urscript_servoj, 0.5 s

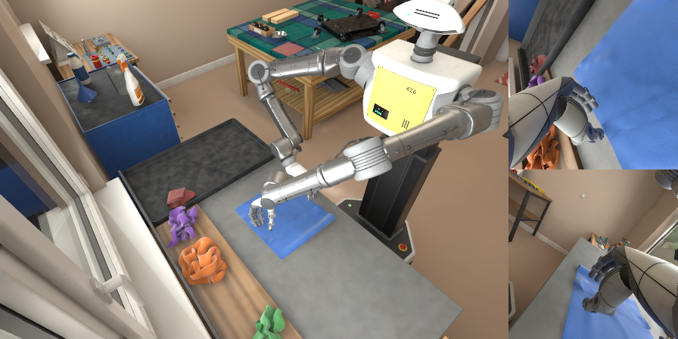R joints 56 65 -107 124 51 6 -4, 412 -112 59, 2 39 -92, 6 92 39, 43, tips 14 21 134, 25 81 135, 7 80 135, -11 81 131. L joints 93 7 -124 53 -61 31 147, 655 -103 59, 23 42 -88, -14 91 39, 43, tips 14 -21 134, 25 -80 136, 7 -80 135, -11 -81 131. Torso joints 784. Base. Camera 1027 448 1061, -37 -59 -72, -81 59 -7
servoj([0.9687, 1.1394, -1.8610, 2.1659, 0.8847, 0.1027, -0.0753]) # right
rq_move(149) # right
set_thumb([0.014, 0.021, 0.134]) # right
set_index([0.025, 0.081, 0.135]) # right
set_middle([0.007, 0.080, 0.135]) # right
set_ring([-0.011, 0.081, 0.131]) # right
servoj([1.6255, 0.1169, -2.1701, 0.9223, -1.0621, 0.5441, 2.5605]) # left
rq_move(150) # left
set_thumb([0.014, -0.021, 0.134]) # left
set_index([0.025, -0.080, 0.136]) # left
set_middle([0.007, -0.080, 0.135]) # left
set_ring([-0.011, -0.081, 0.131]) # left
set_torso([0.784])
set_base([0.000, 0.000, 0.0000])

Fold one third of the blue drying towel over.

servoj([0.8645, 1.2350, -1.6166, 2.2780, 0.8562, -0.1891, 0.0398]) # right
rq_move(147) # right
set_middle([0.006, 0.080, 0.135]) # right
servoj([1.6734, 0.2307, -2.1326, 1.1070, -1.0697, 0.4210, 2.6348]) # left
set_ring([-0.011, -0.080, 0.131]) # left
set_base([0.000, 0.000, 0.0001])
